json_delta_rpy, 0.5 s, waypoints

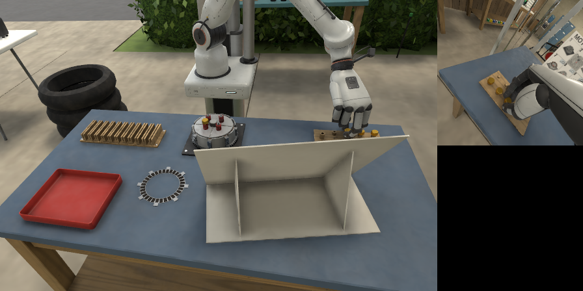R 464 547 33, -1 0 -100, 94 33 -1, 11, tips 22 50 177, 34 82 178, 9 82 178, -14 58 85, -30 58 77. Base. Camera 1304 316 636, -75 -19 -64, -19 98 -7

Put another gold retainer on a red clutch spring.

{"arm": {"position": {"x": 0.1, "y": 0.2, "z": 21.9}, "rotation": {"roll": 0.0, "pitch": 0.0, "yaw": 0.5}, "grip": 0.00, "thumb": {"thumb_x": 0.1, "thumb_y": 13.0, "thumb_z": -4.0}, "index": {"index_x": -1.0, "index_y": -5.1, "index_z": -2.0}, "middle": {"middle_x": -0.4, "middle_y": -7.4, "middle_z": -3.0}, "ring": {"ring_x": -0.6, "ring_y": 2.7, "ring_z": -5.3}, "little": {"little_x": -0.5, "little_y": 1.6, "little_z": -4.6}}}
